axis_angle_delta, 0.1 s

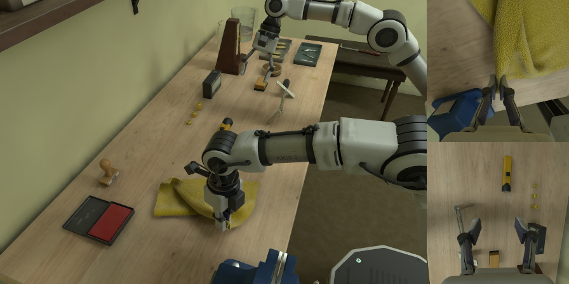R 697 -175 158, 17 34 -93, 98 7 21, 67. L 618 324 50, 0 0 -100, -36 -93 0, 5. Camera 460 754 687, 29 -70 -65, -93 -37 -2

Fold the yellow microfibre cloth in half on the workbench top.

right position: 0.0 0.0 0.0
left position: -0.1 -0.1 0.4; rotation: 0.11 -0.35 0.93 0.5; gripper: 0.4
